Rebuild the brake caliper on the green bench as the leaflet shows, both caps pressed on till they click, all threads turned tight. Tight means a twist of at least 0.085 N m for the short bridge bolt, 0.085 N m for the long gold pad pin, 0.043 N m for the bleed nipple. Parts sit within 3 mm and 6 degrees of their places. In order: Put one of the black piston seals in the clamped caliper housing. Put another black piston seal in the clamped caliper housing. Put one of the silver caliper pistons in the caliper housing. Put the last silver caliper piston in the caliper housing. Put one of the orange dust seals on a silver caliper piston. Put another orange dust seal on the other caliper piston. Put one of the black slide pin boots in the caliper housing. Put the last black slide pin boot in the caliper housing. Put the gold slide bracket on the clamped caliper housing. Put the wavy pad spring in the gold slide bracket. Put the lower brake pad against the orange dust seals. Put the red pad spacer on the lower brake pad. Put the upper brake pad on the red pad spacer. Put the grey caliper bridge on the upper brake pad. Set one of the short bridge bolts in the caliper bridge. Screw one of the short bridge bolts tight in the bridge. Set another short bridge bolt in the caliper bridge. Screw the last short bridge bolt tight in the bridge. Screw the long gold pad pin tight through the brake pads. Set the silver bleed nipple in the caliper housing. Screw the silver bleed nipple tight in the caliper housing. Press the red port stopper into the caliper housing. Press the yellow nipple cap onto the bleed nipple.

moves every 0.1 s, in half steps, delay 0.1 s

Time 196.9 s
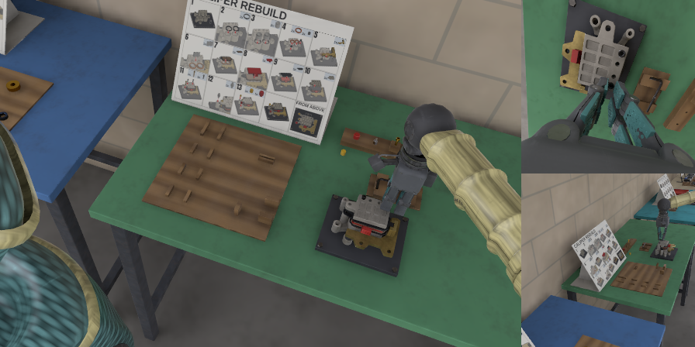C552 R585717404500600500534500594012e601639287

hold
R499498502500500500487
R497498501
hold
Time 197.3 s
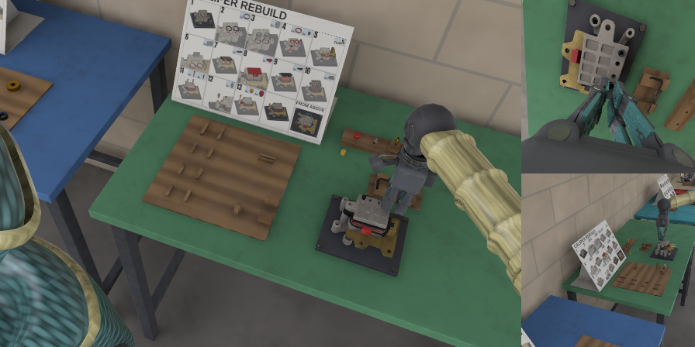C552 R586718404500600500534500594009e601639287

hold
R497498501500504500500
R495498496500530500500
R494498494500558500500
R492498493500572500500
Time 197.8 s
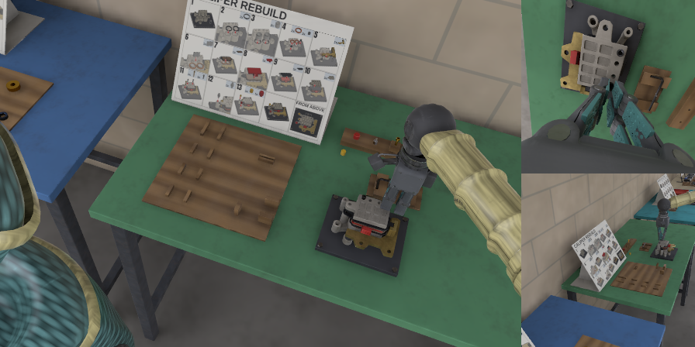C552 R586718404500600500542500591008e601638287

R492498493500570500500
R495498496500544500500
hold
hold
